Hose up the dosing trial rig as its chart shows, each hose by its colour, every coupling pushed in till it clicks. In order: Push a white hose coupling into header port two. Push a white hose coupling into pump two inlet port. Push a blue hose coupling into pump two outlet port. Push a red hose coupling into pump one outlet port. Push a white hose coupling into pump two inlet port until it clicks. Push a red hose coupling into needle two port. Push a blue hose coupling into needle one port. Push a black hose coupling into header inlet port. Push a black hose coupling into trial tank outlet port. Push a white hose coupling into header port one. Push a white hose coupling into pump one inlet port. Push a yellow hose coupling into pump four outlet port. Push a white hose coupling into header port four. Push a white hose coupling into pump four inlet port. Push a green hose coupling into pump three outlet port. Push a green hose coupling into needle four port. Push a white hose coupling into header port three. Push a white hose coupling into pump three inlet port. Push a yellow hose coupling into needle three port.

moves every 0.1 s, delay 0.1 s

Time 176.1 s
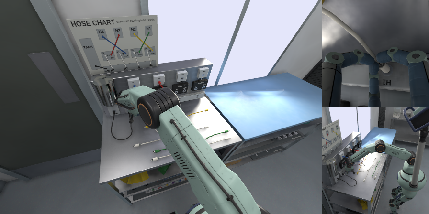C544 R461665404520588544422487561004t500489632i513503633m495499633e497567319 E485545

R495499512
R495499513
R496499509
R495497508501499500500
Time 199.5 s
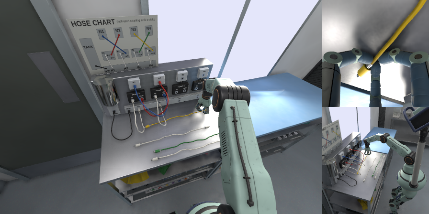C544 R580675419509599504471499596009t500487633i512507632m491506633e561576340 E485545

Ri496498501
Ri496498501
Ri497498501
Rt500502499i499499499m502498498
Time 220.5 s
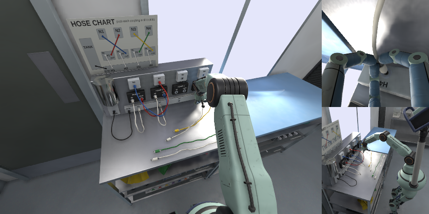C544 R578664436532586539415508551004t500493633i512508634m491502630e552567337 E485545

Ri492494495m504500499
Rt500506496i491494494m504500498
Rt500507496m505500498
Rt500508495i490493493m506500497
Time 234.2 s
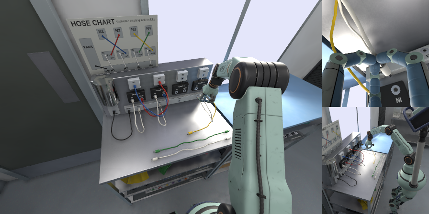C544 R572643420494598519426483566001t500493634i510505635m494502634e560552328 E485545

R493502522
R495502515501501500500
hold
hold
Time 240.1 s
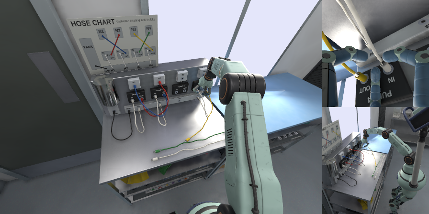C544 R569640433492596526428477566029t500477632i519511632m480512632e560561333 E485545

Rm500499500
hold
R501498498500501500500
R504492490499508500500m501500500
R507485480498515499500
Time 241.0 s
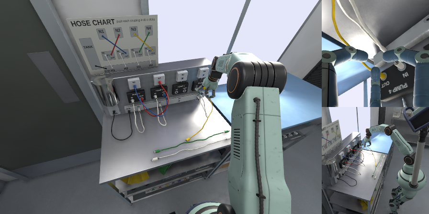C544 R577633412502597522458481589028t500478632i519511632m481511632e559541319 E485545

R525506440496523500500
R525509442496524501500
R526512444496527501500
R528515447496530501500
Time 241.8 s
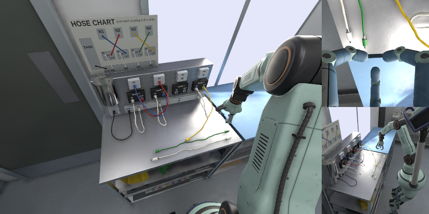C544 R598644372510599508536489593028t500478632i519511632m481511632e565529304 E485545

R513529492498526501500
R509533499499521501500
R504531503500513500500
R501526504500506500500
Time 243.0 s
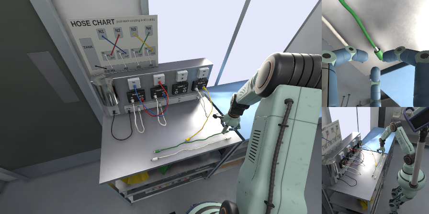C544 R602668368510599502569491572028t500478632i519511632m481511632e570541316 E485545

R498521498501500500500
R500516499
R500508500
hold
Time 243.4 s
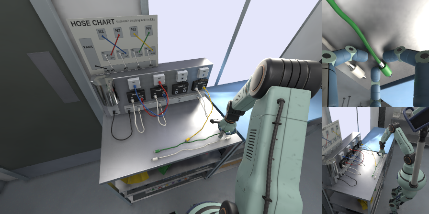C544 R601676368510599503569491572027t500479631i519511632m481511632e571544319 E485545

Rt500499502
Rt500499503i500500501
Rt500500501i498499499m502499499
Rt500502500i495497497m505497497
Rt500504499i492495496m508495496
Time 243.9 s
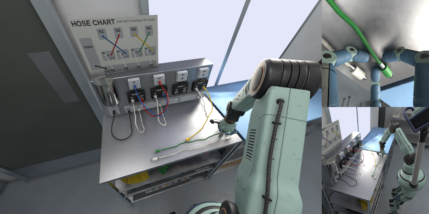C544 R601676368510599503569491572024t500480630i517510631m483510631e571544319 E485545

Rt500504499
Rt500503500m505497498
Rt500503500i497498499m504498499
Ri497498499
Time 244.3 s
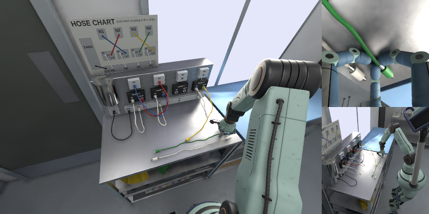C544 R601676368510599503569491572012t500484629i511507629m490506628e571544319 E485545

Rt500503501i496497499m503499500
R501500500t500503500m503499499
R500497500t500503500i496497498m504498499
R500493500t500503500i495497498
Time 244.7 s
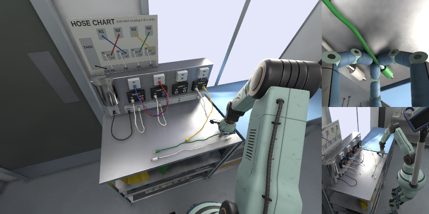C544 R601676367510599503569491572009t500487630i511506630m490505629e571544319 E485545

R499484500500498500500t500502500i497498499m502500500
R496475499500494500500t500500501i498499500m500501501
R490468497500486499500m501501501
R484466495500478498500t500501500
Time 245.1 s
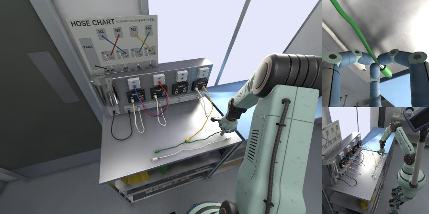C544 R598666367510599504561490579009t500487631i511507631m490504630e568537314 E485545

R479468494501471498500i497498499m502500500
R476472493501468499500t500502500i496497498m503500499
R475476493501466499500t500503499i495497497m504499498
R474480493501466499500t500504498i494496496m505498497
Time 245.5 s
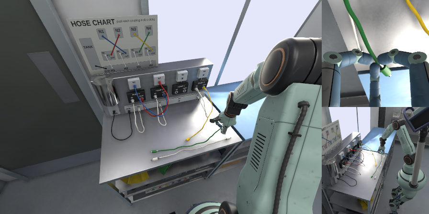C544 R587652364509599512512487598007t500488631i511506632m491504631e561527303 E485545

R473482493501466499500t500504498i493496496m506498497
R472483494502466500500t500505497i492495495m507498496
R470483499502466500500
R467484508502466500500m507498496
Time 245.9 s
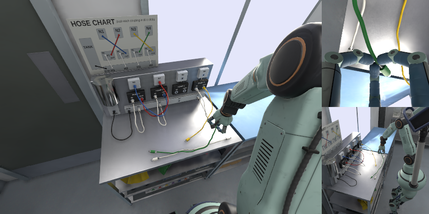C544 R576646362504598518468484594006t500489631i510506632m491504631e555521294 E485545

R465489526501470500500
R465492544501475501500
R470497554501482501500m507498496
R475499558501488501500
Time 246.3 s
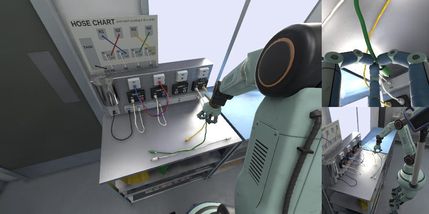C544 R561642378497598519436483575006t500489631i510506632m491503631e552524300 E485545

R478501560501492501500
R480502560501494501500
R483503555
R485504549501498500500
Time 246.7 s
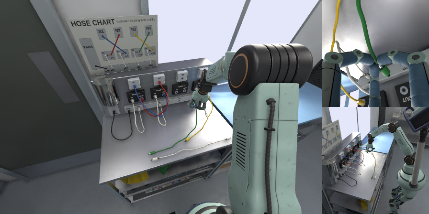C544 R551642405495598519429483568006t500489631i510506632m491503631e550537316 E485545

R489504540
R491504534
R494503525
R495502517t500503499i495497497m505499498
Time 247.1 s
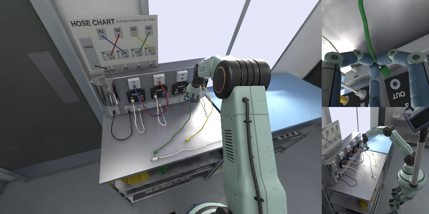C544 R548644418495598519428483568006t500489631i510506632m491503631e549548326 E485545

R497501509t500501500i497498498m503501499
R499500503501499500500
Ri496497498m503500499
hold
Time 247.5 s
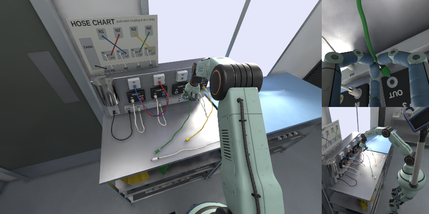C544 R547644420495598520428482567006t500489632i510506632m491503631e548550327 E485545

hold
Rt500502499
R500500501
R499498504
R498496506
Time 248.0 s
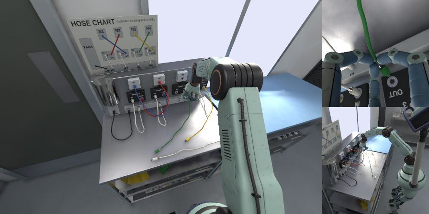C544 R547643421495598520428482567006t500489632i510506633m491503632e548550328 E485545

R498495507
R498496507
R499499506
R499501506
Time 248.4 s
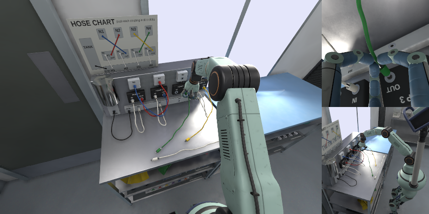C544 R546642423495598520428482567006t500489632i510506633m491503632e548553329 E485545

R500503506
R500502506
R500501505
R499500504
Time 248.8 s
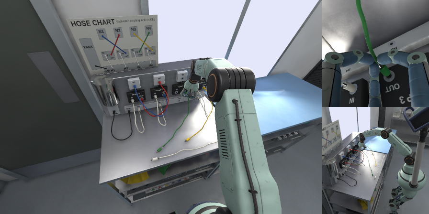C544 R546643426495598520428482567006t500488632i511506633m491503631e548555331 E485545

R499500503t500503498i495497497m504500498
Ri494497497
Rt500504498i493497496m505500498
Rt500505497i492497495m506500497
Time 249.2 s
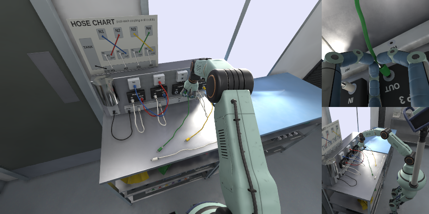C544 R546643426495598520428482567005t500488632i511505633m492502631e548556331 E485545

R499499502502500501500t500506496i491496494m507499496
R498498504509500503500i490496494
R498497506516500505500
R497496506520501506500t500505497
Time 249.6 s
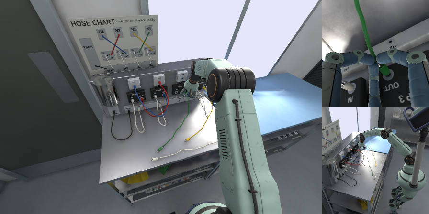C544 R545642428490594531429471564004t500490631i511504632m493500630e549551328 E485545

R497497507519501505500
R498497509512501503500
R498498511505500501500
R497499512
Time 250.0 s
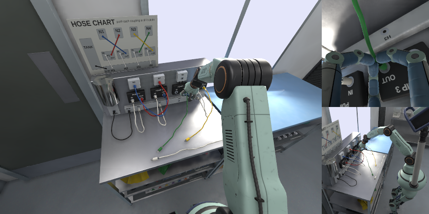C544 R544641430486587548431457558004t500490631i512502632m493499630e549546325 E485545

R497500512
R498497509
R497495508
R495497508
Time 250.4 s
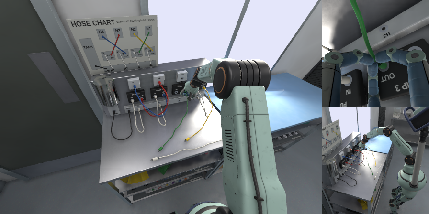C544 R544641431486587547431457558005t500489631i512501632m493498630e549547325 E485545

R494500507
R496503507
R499504508
R500502508i488500495
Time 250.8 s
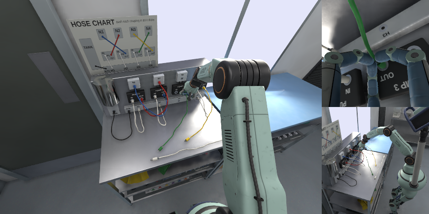C544 R544641432486587548431457558006t500489631i513500632m492498630e549547326 E485545

R501500508
R499499508
R496499507
hold
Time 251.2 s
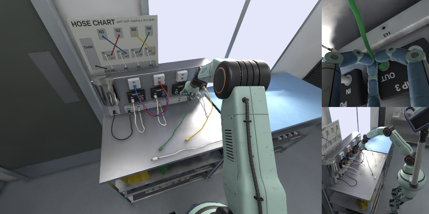C544 R544641432486587548431457558006t500489631i513500632m492498630e549547326 E485545

R496499507
hold
hold
hold
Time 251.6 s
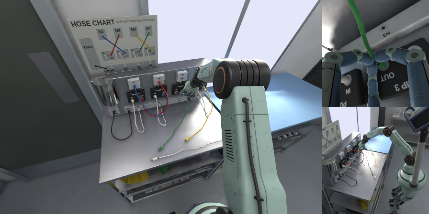C544 R544641431486587548431457558006t500489631i513500632m492498630e549547325 E485545

R498499504t500505498i491498495m504501497
R499499500500500500500t500499500i498502498m497505500
R500498497495500499500t500492501i505506500m490509502
R502497494489500497500t500490502i508508501m489510503
R504498490484500495500t500490501i506511501m490509502
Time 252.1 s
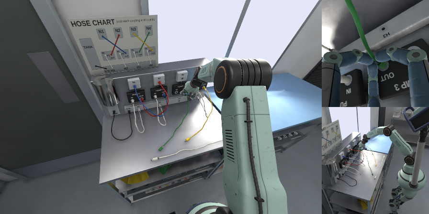C544 R544641430487589543430461560014t500484632i515503631m487504631e549547325 E485545

R506497489482500495500i503507501m496506501
R504498493488501496500t500499500i500503500
hold
hold
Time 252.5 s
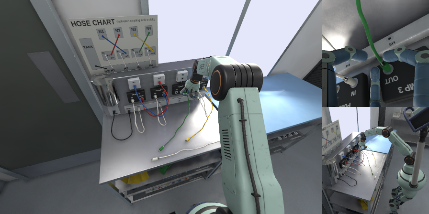C544 R546640426493596525429477567029t500477633i519511633m481511632e549551328 E485545

hold
R501493493499492500500
R500487485498484500500
R499485472498477500500
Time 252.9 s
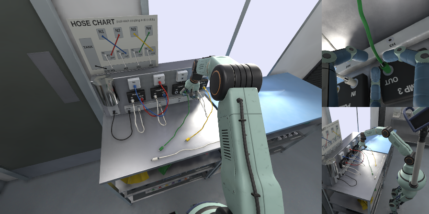C544 R546637422491597523422478558029t500478633i519511632m481511632e549548326 E485545

R499486460498473499500
R497490448497471499500
R493496442497472499500
R490501439497472498500
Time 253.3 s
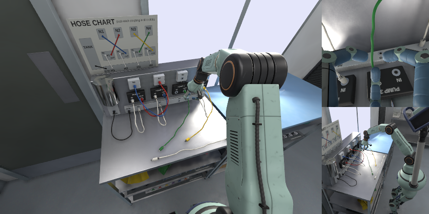C544 R545634401484598515404481522029t500478633i519511632m481511632e549535314 E485545

R488504439497473498500
R484507439498473498500
R481509441498473498500
R477511444498471498500
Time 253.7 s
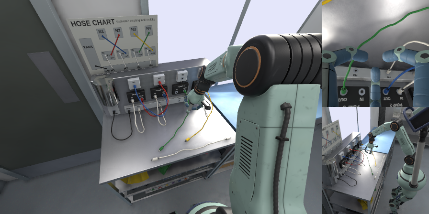C544 R538636375483598507403485483029t500478633i519511632m481511632e547524300 E485545

R472512447498468497500
R468512452498467497500
R465512457499466498500
R464513465499467499500
